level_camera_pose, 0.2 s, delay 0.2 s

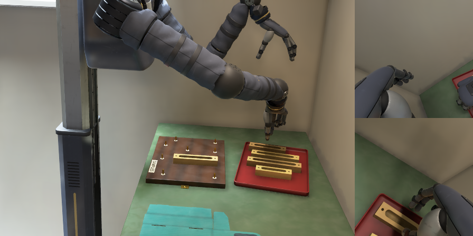R 344 608 1507, -1 100 0, 28 0 96, 40, tips 15 19 124, 23 74 125, 7 74 125, -10 40 66, -21 40 60. L 361 352 1607, 0 100 0, -100 0 8, 96, tips 15 12 123, 21 -106 124, 4 -106 125, -13 -107 122, -28 -104 102. Camera 683, 1 35 94, 100 -4 0
R586652627499600500528500596040t500500500i500500500m500500500r500500500l500500500 L590588652500600500400500508096t500500500i500500500m500500500r500500500l500500500

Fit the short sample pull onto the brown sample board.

R587656627500600500529500596039i500499500l499500500
